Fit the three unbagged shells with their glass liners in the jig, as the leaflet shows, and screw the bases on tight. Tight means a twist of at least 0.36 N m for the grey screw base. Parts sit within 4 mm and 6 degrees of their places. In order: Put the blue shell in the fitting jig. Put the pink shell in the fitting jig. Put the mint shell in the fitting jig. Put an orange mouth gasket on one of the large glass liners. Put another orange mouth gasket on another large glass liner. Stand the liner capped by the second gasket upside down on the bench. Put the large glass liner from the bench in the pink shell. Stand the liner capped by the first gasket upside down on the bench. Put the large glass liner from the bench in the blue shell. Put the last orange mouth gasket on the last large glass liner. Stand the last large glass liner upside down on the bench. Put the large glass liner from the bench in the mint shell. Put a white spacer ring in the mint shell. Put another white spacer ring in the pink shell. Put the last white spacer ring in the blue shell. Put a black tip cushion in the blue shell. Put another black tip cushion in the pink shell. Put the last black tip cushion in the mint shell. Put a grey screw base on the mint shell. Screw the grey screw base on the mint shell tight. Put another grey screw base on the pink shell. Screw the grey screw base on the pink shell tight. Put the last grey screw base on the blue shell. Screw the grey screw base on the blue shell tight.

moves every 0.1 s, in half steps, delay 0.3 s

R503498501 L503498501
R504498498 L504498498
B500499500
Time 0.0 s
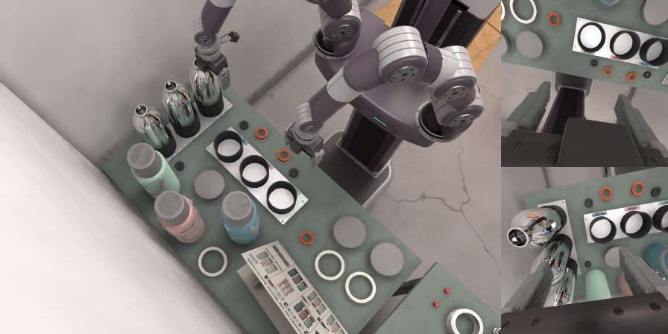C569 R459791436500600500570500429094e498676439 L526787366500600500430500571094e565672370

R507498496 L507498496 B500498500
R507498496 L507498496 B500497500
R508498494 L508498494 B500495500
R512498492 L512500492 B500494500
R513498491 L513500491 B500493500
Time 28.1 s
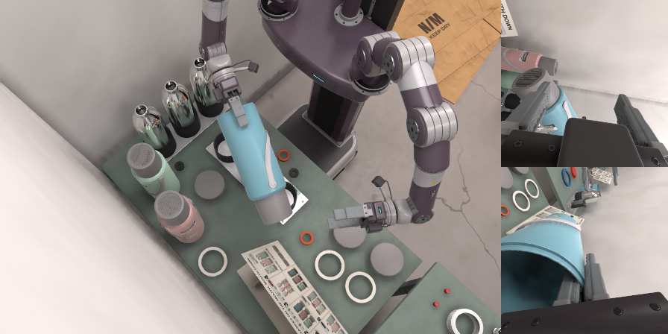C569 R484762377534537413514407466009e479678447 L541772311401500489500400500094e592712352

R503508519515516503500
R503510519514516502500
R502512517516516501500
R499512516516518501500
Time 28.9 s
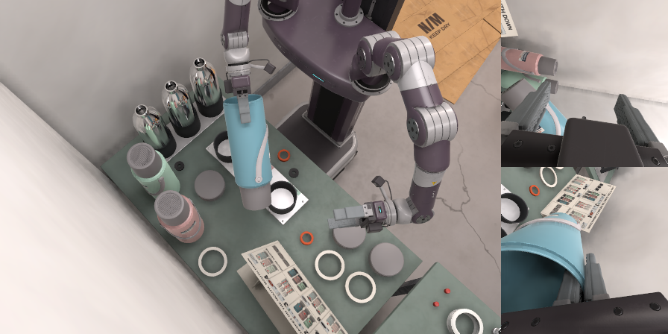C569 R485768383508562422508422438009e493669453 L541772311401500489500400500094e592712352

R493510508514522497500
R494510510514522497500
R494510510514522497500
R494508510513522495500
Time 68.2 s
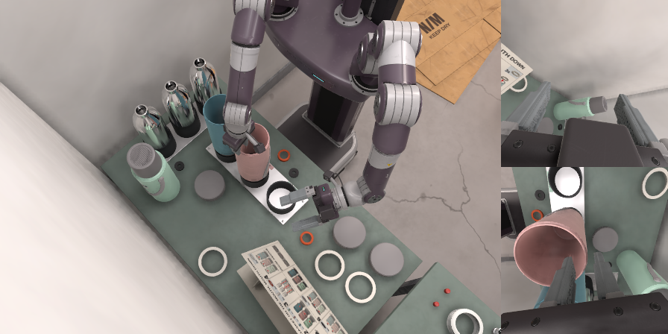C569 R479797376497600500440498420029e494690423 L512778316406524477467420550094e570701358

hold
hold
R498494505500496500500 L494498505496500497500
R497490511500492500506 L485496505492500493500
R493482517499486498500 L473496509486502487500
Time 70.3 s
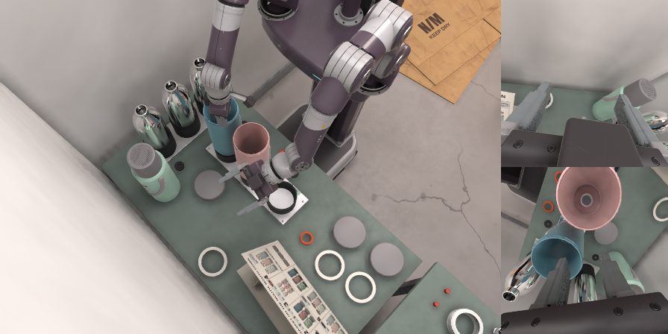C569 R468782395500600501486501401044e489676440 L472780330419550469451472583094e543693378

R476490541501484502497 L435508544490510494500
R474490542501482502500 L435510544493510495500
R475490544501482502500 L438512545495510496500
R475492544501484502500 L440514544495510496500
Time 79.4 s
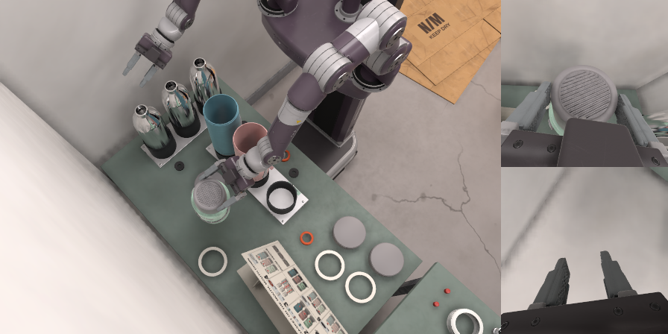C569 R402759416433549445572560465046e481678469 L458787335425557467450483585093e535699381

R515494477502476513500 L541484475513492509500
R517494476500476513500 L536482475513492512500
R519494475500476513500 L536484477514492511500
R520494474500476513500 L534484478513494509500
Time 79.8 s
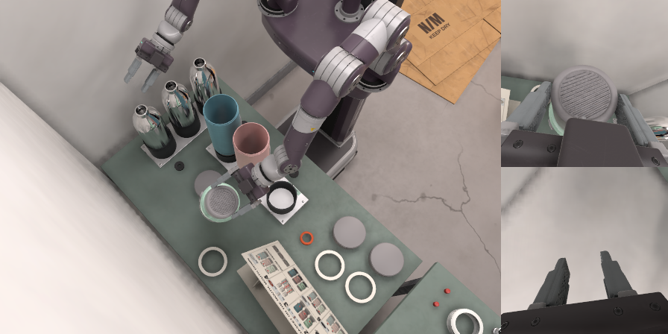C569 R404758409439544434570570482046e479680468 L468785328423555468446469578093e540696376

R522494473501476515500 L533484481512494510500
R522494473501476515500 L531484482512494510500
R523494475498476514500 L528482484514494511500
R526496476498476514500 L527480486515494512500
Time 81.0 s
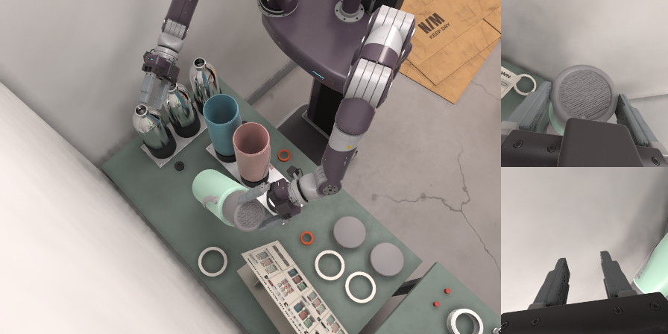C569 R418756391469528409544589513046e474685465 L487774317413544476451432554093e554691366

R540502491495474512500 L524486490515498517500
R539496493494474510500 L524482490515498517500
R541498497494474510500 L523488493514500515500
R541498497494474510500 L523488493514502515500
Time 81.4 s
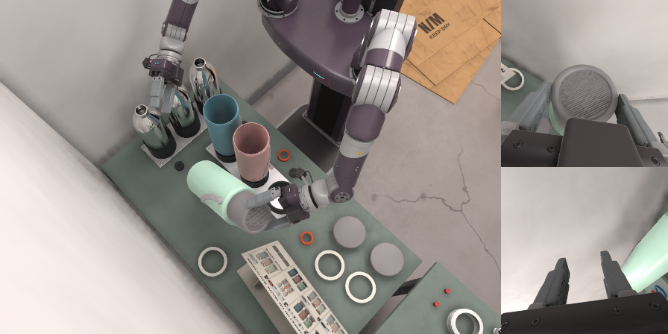C569 R426756388484524404533593518046e472688464 L492771314409537479458421545093e558693363

R540496495493474508500 L525490492514502515500
R538496496491476509500 L527492491514500515500
R538498501490476507500 L529494494514502515500
R539498505490476507500 L530496498514502515500
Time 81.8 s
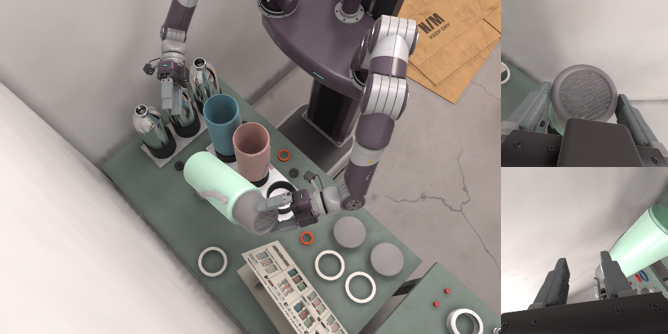C569 R434756386501519402522596519046e470690463 L497769312406528483467412535093e562695359

R538498508490476507500 L531496500516504514500
R539496510489476505500 L534498501515504512500
R542498512489474505500 L534500501515504512500
R546498515489474505500 L532500502516504514500
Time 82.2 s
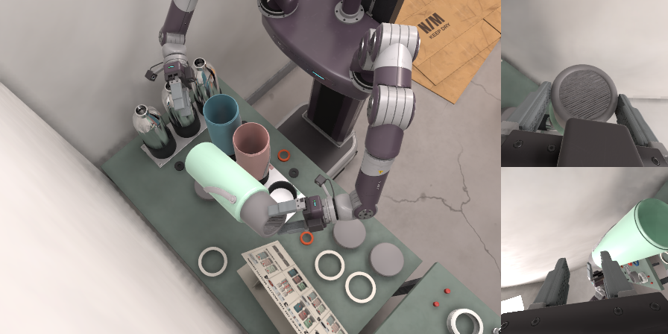C569 R442755386517513402513598516046e468692462 L503768310403520488478406525093e567699355

R545498518489474505500 L533502503516506514500
R544498520489474505500 L536504504516506514500
R542498521489474505500 L537502506518506513500
R540498522490474503500e487508491 L534500505515506512500
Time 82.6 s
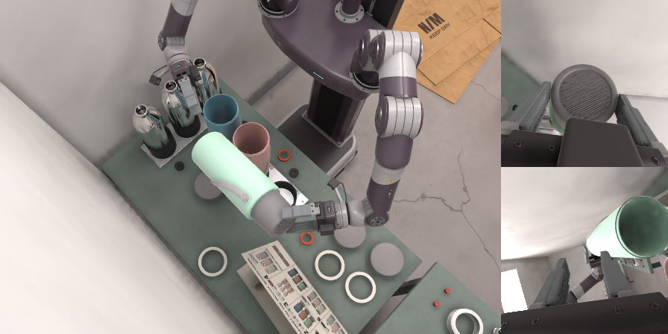C569 R451755388535507406506599510046e466695461 L510768310401512494487402515093e571704351

R532498519492480502500 L525500505512504510500
R522498513495488503500 L516500505508504507500
R512498510496494502500
R505498506 L504496503502500504500
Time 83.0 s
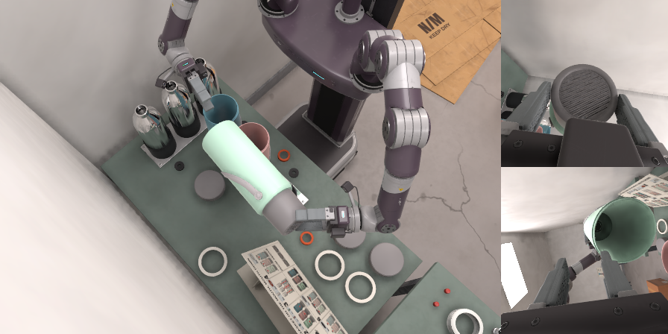C569 R460755391551502414501600503046e465697460 L518769310400503500497400503093e577710348

hold
L500496504504500503500
hold
hold
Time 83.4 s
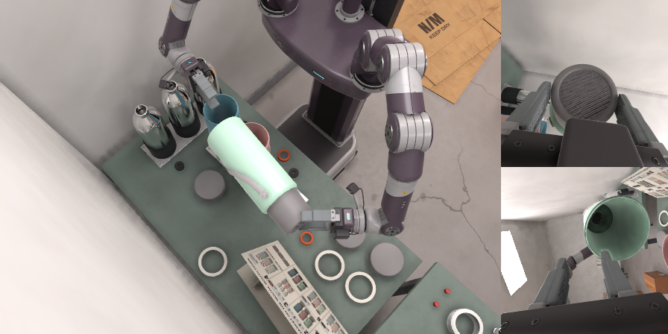C569 R463755393556501417500600501046e464698460 L520770310400501502499400500093e578712347

hold
R500498504 L500496504502500504500
R498498505 L498496505
L498496505
hold
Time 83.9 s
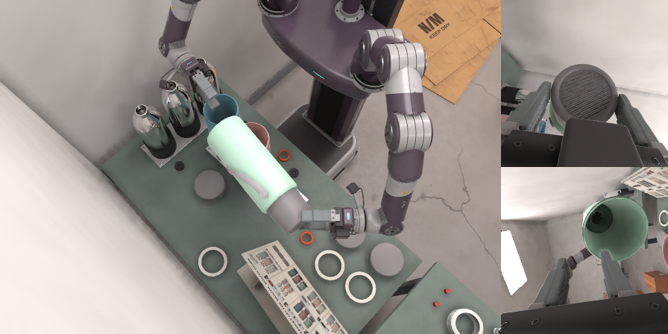C569 R463755393556501417500600501046e464698460 L520770311400500502500400499093e578712347

hold
R501498502500498500503
R503498496
R505498488500498500494
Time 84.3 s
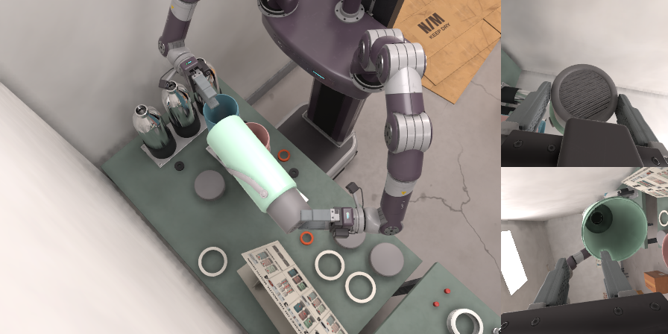C569 R463755393556501417500600501046e464698460 L520770311400500502500400499093e578712347

R508498476500498500500
R509498464500496500500
R511500461
R515502459500498500496
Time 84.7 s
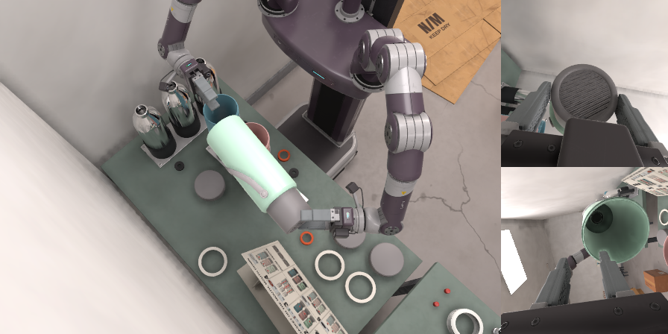C569 R464755391557501418500600501043e464698459 L520770311400500502500400499093e578712347

R518500461
R523500461
R526498462
R528498463499500498497
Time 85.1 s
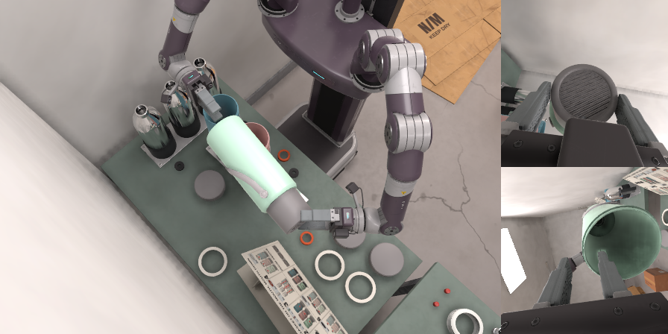C569 R466755381560501420500600501039e465700453 L520770311400500502500400499093e578712347

R528498468
R527498470
R520496478
R514498488
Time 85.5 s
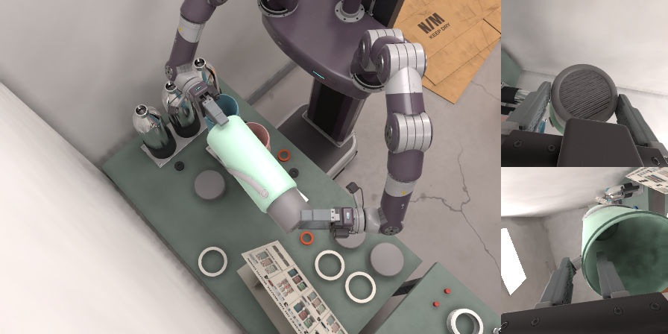C569 R472756373560500420501600501036e468701448 L520770311400500502500400499093e578712347

R507498496
hold
hold
hold
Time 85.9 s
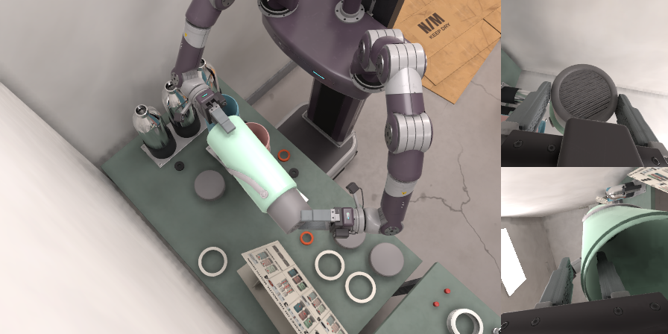C569 R476755368560500420501600501036e471701445 L520770311400500502500400499093e578712347

R500498504498500501464
hold
hold
hold
hold
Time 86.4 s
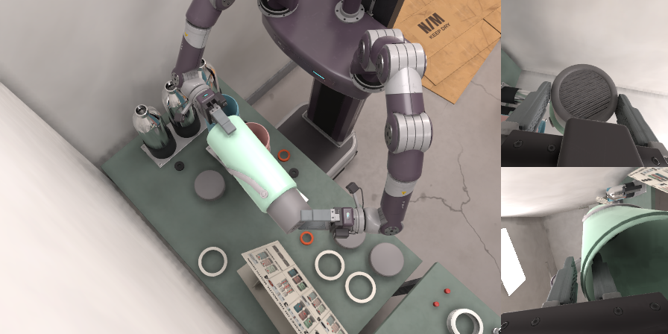C569 R476755368560500420500600500010e471701444 L520770311400500502500400499093e578712347

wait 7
L509496500500500500514
L525494492
L545494486
L558496486
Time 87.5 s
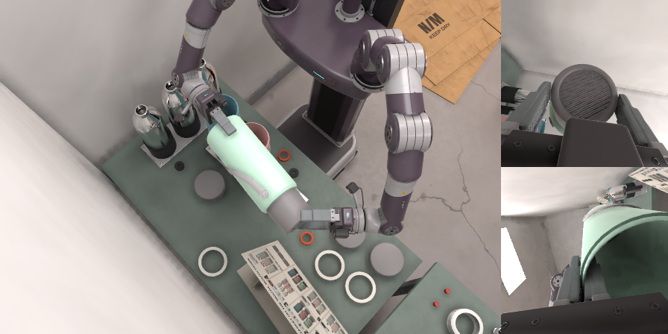C569 R476755368560500420500600500009e471701444 L520770311400500502500400499093e578712347

L563496492
R499492503496500497500 L563496504
L560498512
L558498517
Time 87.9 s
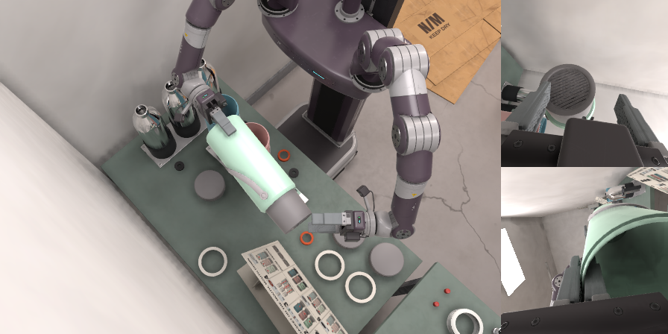C569 R476756368560502420499600502009e471700445 L528770308400500502500400499094e583713346

L551500521
L537498519
L521498514
L506498508
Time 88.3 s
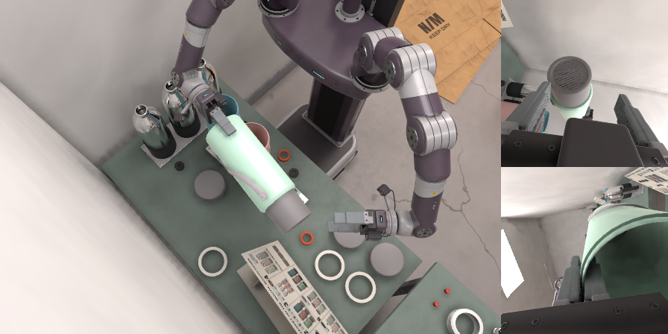C569 R476756368560502420500600502009e471700445 L542770309400500502500400499094e592713347

hold
hold
hold
R507496501500502500500
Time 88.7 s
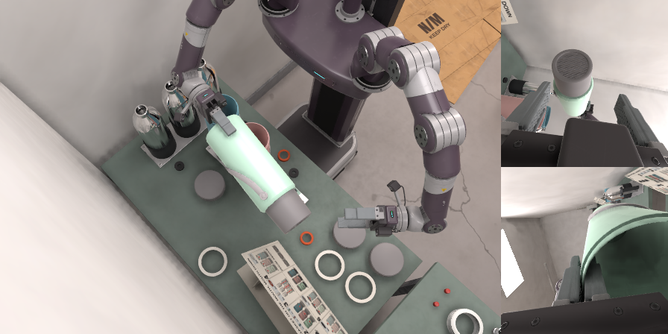C569 R476756368560502420500600502009e471700445 L547770311400500502500400499094e596713348

R515496495504504503500
R525496487508508507500
R533498481512510510500
R537498481513510509500
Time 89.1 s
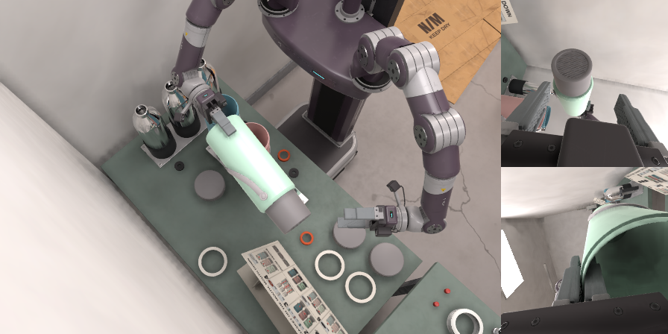C569 R476756367559503419499600503009e471700445 L547770311400500502500400499094e595713348

R537498481515512508500
R533500481515514508500
R529500483514512506500
R527498486513512504500
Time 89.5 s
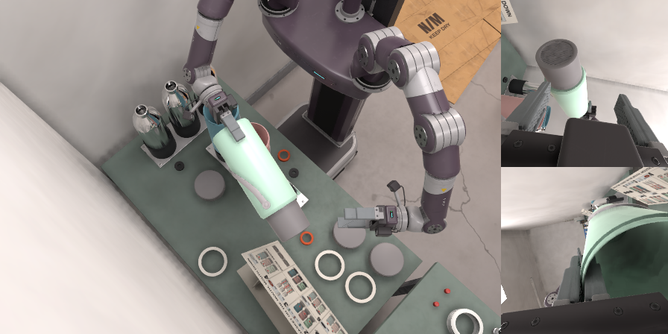C569 R482756364552515416492599512009e479692445 L547770311400500502500400499094e595713348

R524498485513514504500
R523502488515516503500
R520506490515516503500
R518508491515518503500
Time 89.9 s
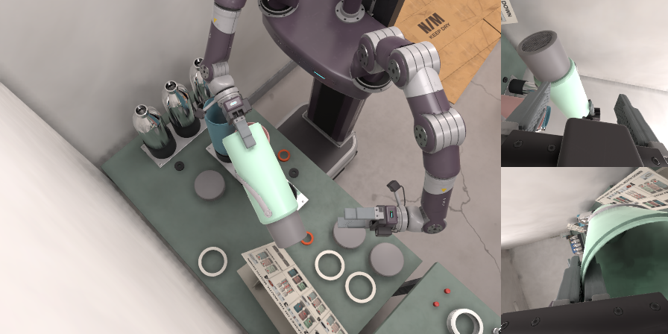C569 R489757359539532414487595529009e488685447 L547770311400500502500400499094e595713348

R518510491514518502500
R517512494513518500500
R517514494515518499500
R515512495514518497500
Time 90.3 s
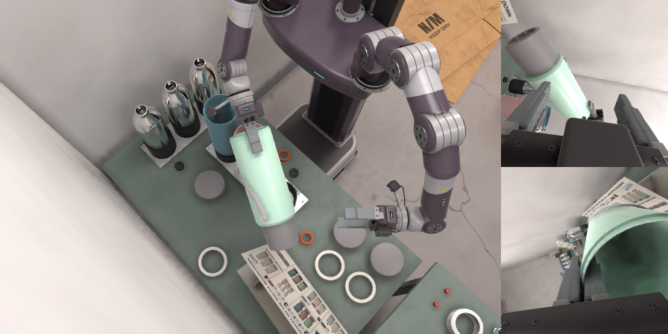C569 R493759355525546415487589544009e496681448 L547770311400500502500400499094e595713348

R518512495514518497500
R518512495513518495500
R518514495512518494500
R518516495514518493500
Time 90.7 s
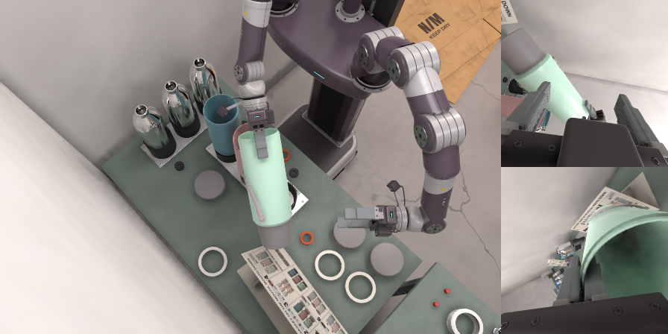C569 R497763353512558419494582557009e501680447 L547770311400500502500400499094e595713348

R519516497516518492500
R517514498513518491500
R513514498512518492500
R507512501512518492500
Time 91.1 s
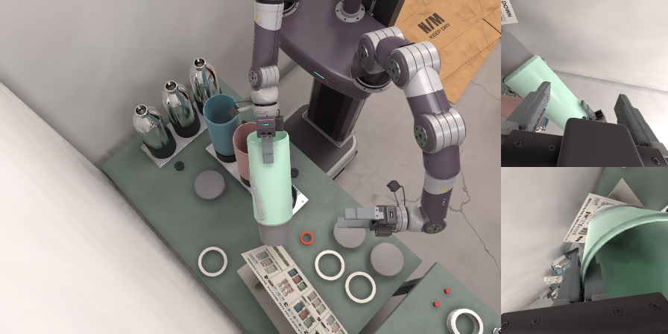C569 R501767352502568426506573568009e506680444 L547770312400500502500400499094e595713348

R504508503512518492500
R501508502513518491500
R500508500514518488500
R498510501514518488500
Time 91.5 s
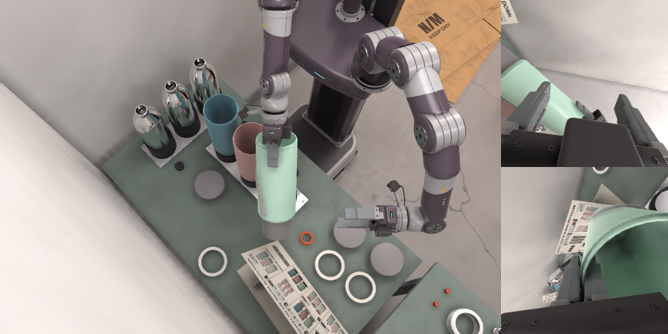C569 R504771351497576436520564574009e508680439 L547770311400500502500400499094e595713348

R496508502514518488500
R499506503513520486500
R501506506513520486500
R503504505513520486500
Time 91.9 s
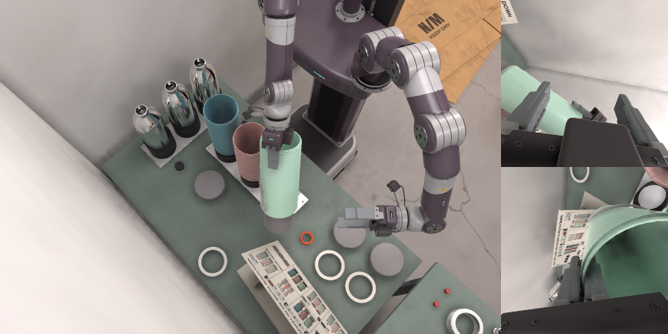C569 R504775351495584446535552578009e509676431 L547770311400500502500400499094e595713348

R503504505513520486500
R503506505512520487500
R503508505512520489500
R503506505512520489500
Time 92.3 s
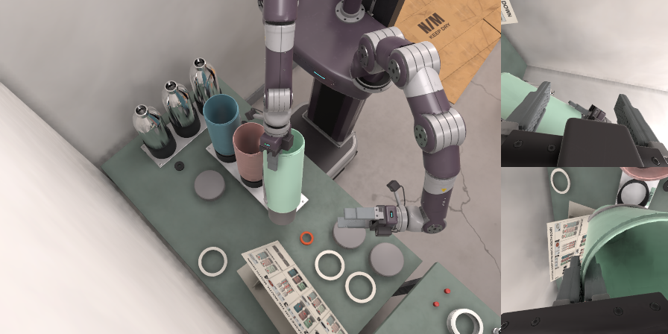C569 R504777352496590457551538577009e508677427 L547770312400500502500400499094e595713348

R501504506512520489500
R501506506510522493500
R501506506509522495500
R501506506508520494500
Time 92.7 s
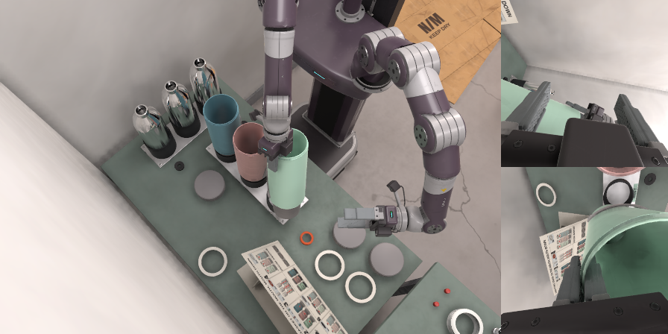C569 R505779352498595467565526571009e508680425 L547770311400500502500400499094e595713348

R499506507508520494500
R497506508509522495500
R497506508507522496500
R498506510507522496500
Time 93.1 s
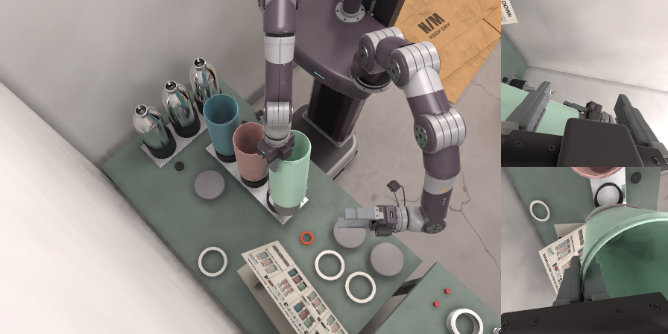C569 R505781353498597475577517561009e508683422 L547770311400500502500400499094e595713348

R499508512507524496500
R497506513507524496500
R497504511506524495500
R495506512509524495500
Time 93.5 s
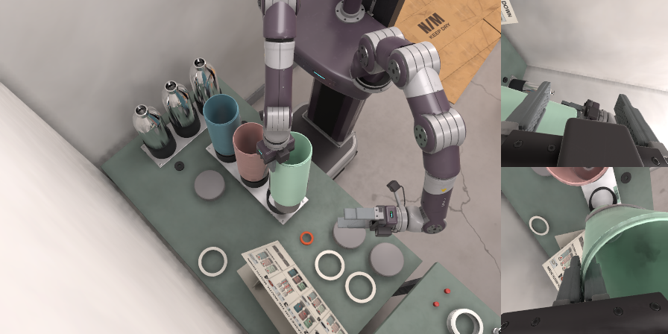C569 R504783354497598482587512549009e508685420 L547770311400500502500400499094e595713348

R495506512507526496500
R496506513504526495500
R498504514504526495500
R497504515507526496500
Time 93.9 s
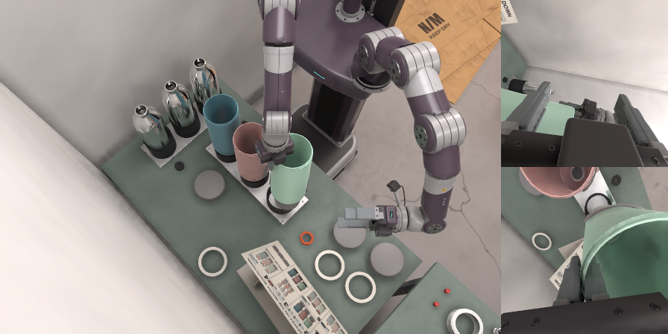C569 R503785356497599489594506532009e508687418 L547770311400500502500400499094e595713348

R496506513507528496500
R494506514504528495500
R494506514503528496500
R493504517505528497500
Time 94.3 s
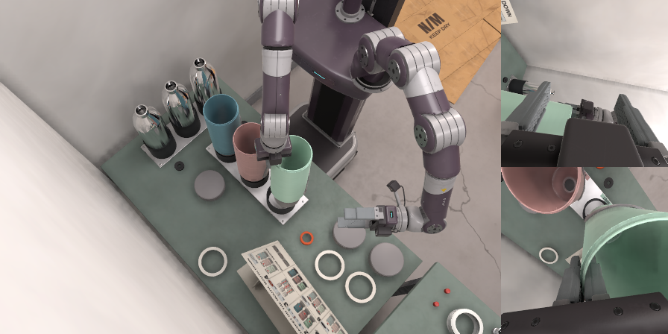C569 R503787358497600494599503513009e507689418 L547770312400500502500400499094e595713348

R494506519505528497500
R495504516503528496500
R495504516503526496500
R496502513504520498500
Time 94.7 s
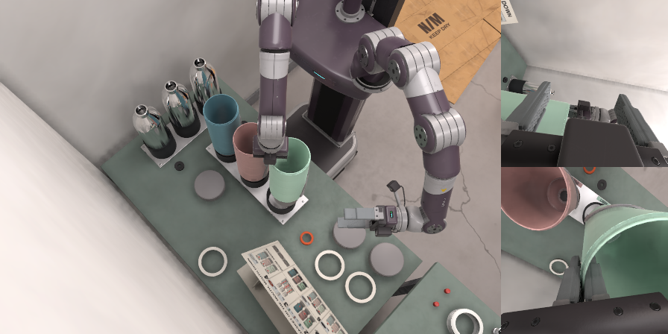C569 R501789361499600498600501491009e506690417 L547770311400500502500400499094e595713348

R498500510502514499500
R500498504
hold
R500496504499500498500
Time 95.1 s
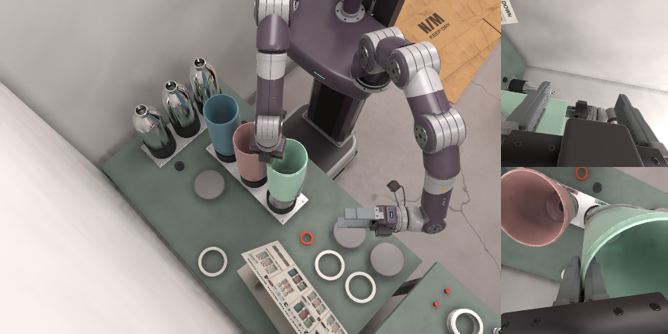C569 R500791363500600501596501472009e505690417 L547770311400500502500400499094e595713348

hold
L499498503498498501500
R499498503 L496498497496496500500
R501500502 L490500489493494499500
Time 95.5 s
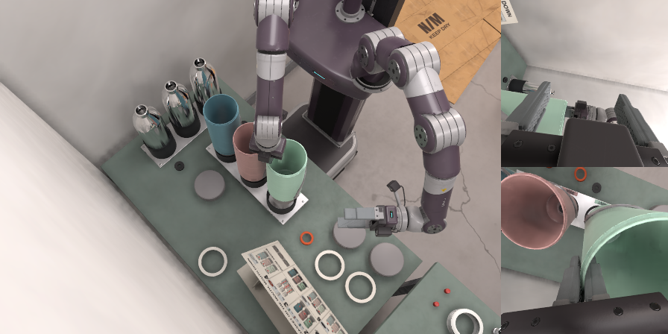C569 R500791363500600501595500470009e505690417 L547770311400500502500400499094e595713348

R499502503500498500500 L482502478486488498500
R499504503498496501500 L476504470481482498500
R499504503498496501500 L472506467478478496500
R499504503500496500500 L474508466477478494500
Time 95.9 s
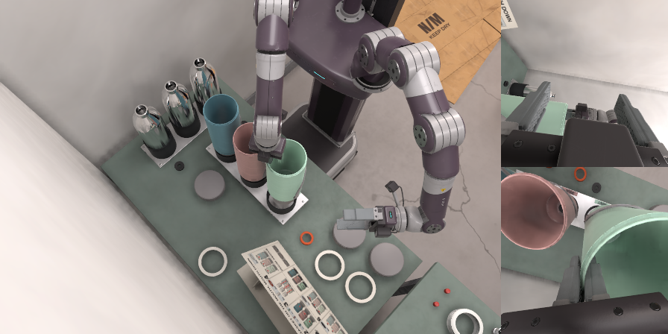C569 R500791364500600501595500470009e505690417 L546770310400500500500400502094e595713348

R497506504500494500500 L476510470478478493500
R497506504498496501500 L476510472478480493500
R500506504498496501500 L480512474479480490500
R502504504500496500500 L481514476481480489500
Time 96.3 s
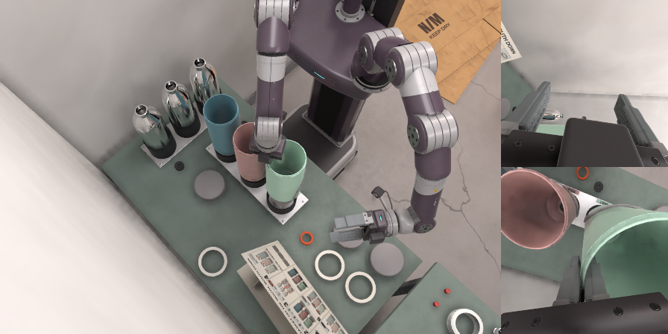C569 R499793363499600501596501472009e505691416 L541772303401501487497401515094e591713348

R500506504 L483516480483482489500
R499506503500498500500 L484518481484482486500
R499506503 L486520482485482483500
R501504502 L487524484486482482500
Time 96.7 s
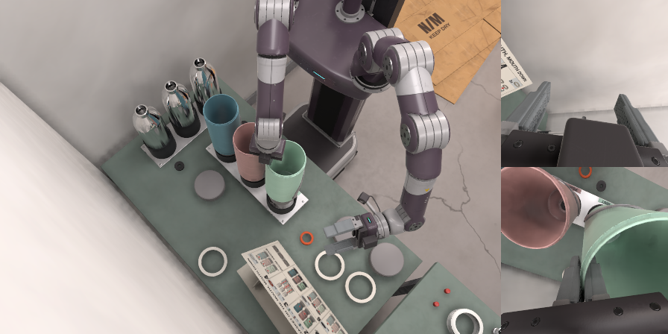C569 R499795364498600501597503476009e505692416 L536775296404504471487406530094e587713348

R502504504 L489526483486482480500
R502506504 L489526483486480478500
R500508504 L492528488488480477500
R500506504 L494528492488482477500
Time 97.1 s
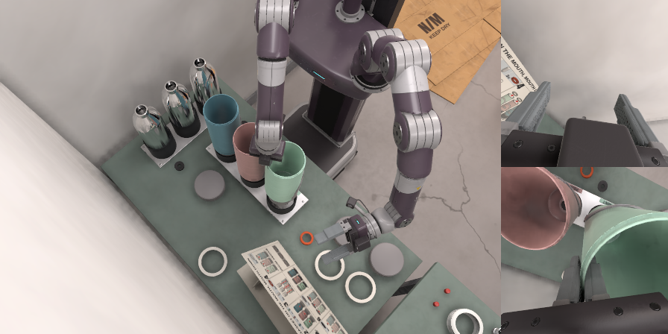C569 R499797363497600501597503476009e505693415 L533780291410511458472412538094e583713349

R500506504 L497530495490484476500
R501506502 L501532497492486475500
R501506502 L504532500494488474500
R502504504 L505534506495488473500
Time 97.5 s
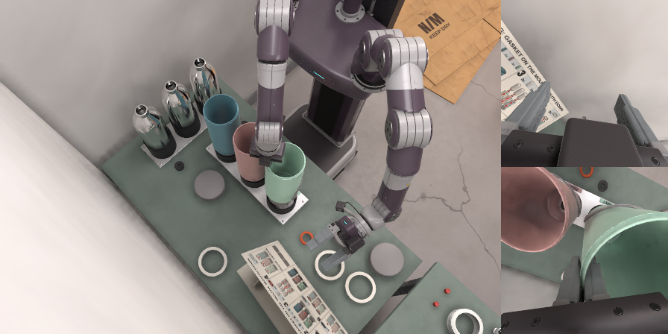C569 R499799363497600501597503476009e505695415 L531786288418519447455420541094e578713350

R502506504 L506534512497490472500
R501506502 L506536517498492470500
R499506503 L508538516500492469500
R499506503 L508540521501492470500
